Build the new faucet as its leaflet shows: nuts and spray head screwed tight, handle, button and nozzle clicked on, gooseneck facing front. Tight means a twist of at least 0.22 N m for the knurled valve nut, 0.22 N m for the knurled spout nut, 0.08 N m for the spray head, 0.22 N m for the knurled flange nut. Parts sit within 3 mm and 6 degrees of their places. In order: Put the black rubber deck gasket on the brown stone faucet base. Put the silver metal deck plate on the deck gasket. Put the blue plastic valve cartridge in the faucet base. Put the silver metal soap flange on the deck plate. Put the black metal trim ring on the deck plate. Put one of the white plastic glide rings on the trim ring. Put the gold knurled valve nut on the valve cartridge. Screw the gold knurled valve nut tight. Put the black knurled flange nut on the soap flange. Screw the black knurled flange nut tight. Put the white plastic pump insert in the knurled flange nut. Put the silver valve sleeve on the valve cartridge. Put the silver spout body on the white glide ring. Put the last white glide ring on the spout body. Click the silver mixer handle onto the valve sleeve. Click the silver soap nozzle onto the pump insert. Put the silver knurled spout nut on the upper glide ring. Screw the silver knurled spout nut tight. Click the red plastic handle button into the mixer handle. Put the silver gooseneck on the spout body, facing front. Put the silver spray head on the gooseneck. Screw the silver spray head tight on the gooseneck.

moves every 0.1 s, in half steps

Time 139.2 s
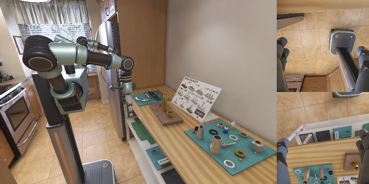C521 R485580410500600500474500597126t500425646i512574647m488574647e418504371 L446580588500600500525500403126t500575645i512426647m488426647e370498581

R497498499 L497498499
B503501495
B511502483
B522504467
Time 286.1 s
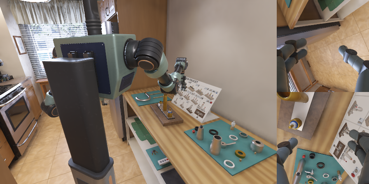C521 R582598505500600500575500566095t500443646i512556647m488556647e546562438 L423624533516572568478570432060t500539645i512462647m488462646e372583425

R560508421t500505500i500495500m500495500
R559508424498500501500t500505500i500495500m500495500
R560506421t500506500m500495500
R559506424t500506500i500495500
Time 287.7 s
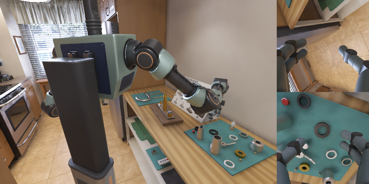C521 R624626446499600499575501566066t500457646i512541647m488541647e572564386 L423624533516572568478570432060t500539645i512462647m488462646e372583425

R517576467
R506578482m500501500
R500570494
R497556499
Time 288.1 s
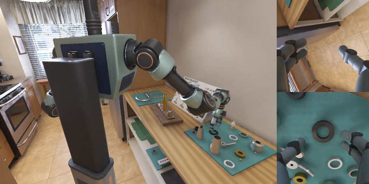C521 R626640443499600499575501566067t500457646i512542647m488541647e570567389 L423624533516572568478570432060t500539645i512462647m488462646e372583425

R497534499
R497516499
hold
hold
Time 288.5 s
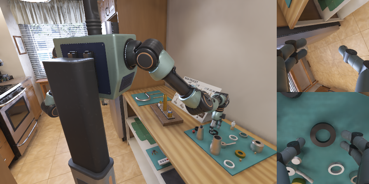C521 R626645443499600500575501566068t500457646i512542647m488541647e569568391 L423624533516572568478570432060t500539645i512462647m488462646e372583425

hold
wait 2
R496496502
hold
hold
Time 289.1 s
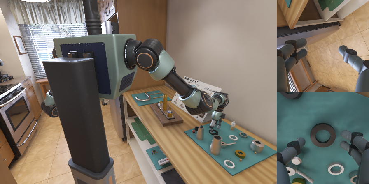C521 R626645443500600499575501566068t500457646i512542647m488541647e568568391 L423624533516572568478570432060t500539645i512462647m488462646e372583425

R497498499
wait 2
R497500499
R499502498
R499504498
R498504496
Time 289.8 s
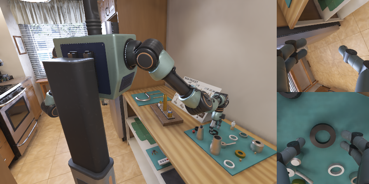C521 R626646443500600500575501566068t500457646i512542647m488541647e568568391 L423624533516572568478570432060t500539645i512462647m488462646e372583425

R497506497
R497506499
R498506501
R499506498
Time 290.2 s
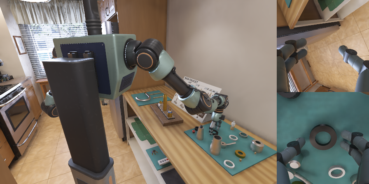C521 R626648443499600499575501566068t500457646i512542647m488541647e568568392 L423624533516572568478570432060t500539645i512462647m488462646e372583425

R499506498
R499504498
R498502501
R497502499
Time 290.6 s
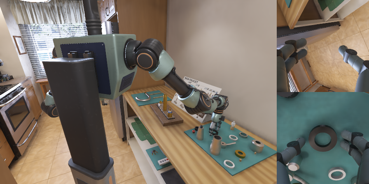C521 R626649443500600500575501566067t500457646i512542647m488541647e568568393 L423624533516572568478570432060t500539645i512462647m488462646e372583425

hold
Rm500501500
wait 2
R499500498500500500500t500505500i500495500m500495500
hold
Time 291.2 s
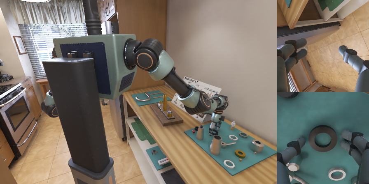C521 R626649443500600500575500566067t500458646i512542647m488541646e568568393 L423624533516572568478570432060t500539645i512462647m488462646e372583425

Rt500505500i500495500m500495500
Rt500505500i500495500m500495500
Rt500505500i500495500m500495500
Rt500505500i500495500m500495500
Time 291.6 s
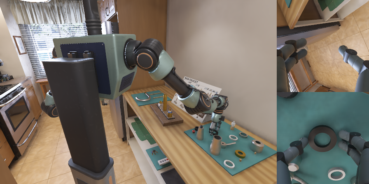C521 R626649443500600500575500566056t500464646i512537646m488537646e568568393 L423624533516572568478570432060t500539645i512462647m488462646e372583425

R497502497t500505500i500495500m500495500
Rt500505500i500495500m500495500
Rt500506500i500495500m500495500
Rt500501500i500499500m500501500
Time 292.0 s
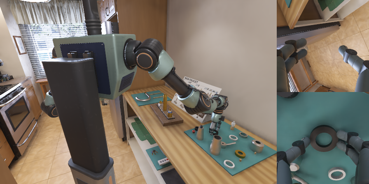C521 R626649443500600500575500566050t500467646i512534647m488534647e568568393 L423624533516572568478570432060t500539645i512462647m488462646e372583425

Rt500505499i500497500m500497500
Rt500509498i500494499m500494499
Rt500512497i500491499m500491499
hold
Rt500512497i500491498m500490498
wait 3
R499496498
R497494497
R497486497
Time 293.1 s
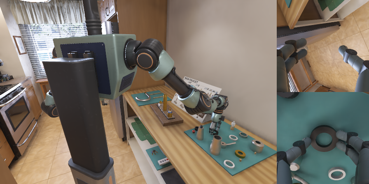C521 R626649443500600500575500566047t500469645i512533646m488534646e568568393 L423624533516572568478570432060t500539645i512462647m488462646e372583425

R497480497
R498478496
R499478498t500506499i500494500m500495500
R497480499t500506499i500494500m500495500
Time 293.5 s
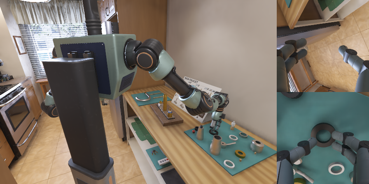C521 R625645443500600500575500566025t500481643i512523645m488524645e568568390 L423624533516572568478570432060t500539645i512462647m488462646e372583425

R499502498t500499503i500499502m500499502
Rt500499503i500499502m500499502
Rt500499503i500498502m500498502
Rt500503501i500496501m500496501
